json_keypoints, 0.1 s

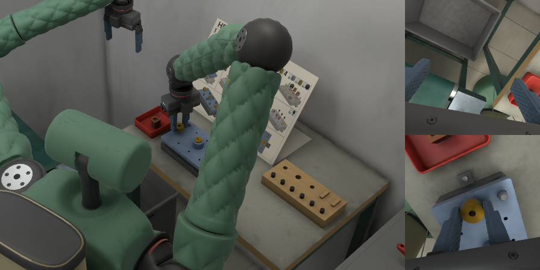R 590 127 74, 0 0 -100, 92 -40 0, 29. L 719 439 183, 1 0 -100, 0 -100 0, 110. Camera -594 -631 1283, 65 37 -66, 54 -84 6
{"right": {"points": [590.6, 126.4, 193.7, 567.8, 136.7, 73.8, 612.9, 116.9, 73.6]}, "left": {"points": [718.7, 438.7, 302.9, 719.4, 373.6, 182.9, 719.3, 503.6, 182.8]}}

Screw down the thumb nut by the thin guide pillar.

{"right": {"points": [590.4, 127.1, 194.3, 560.1, 140.3, 74.4, 620.0, 114.1, 74.2]}, "left": {"points": [718.9, 438.7, 302.7, 719.5, 373.6, 182.8, 719.4, 503.6, 182.7]}}
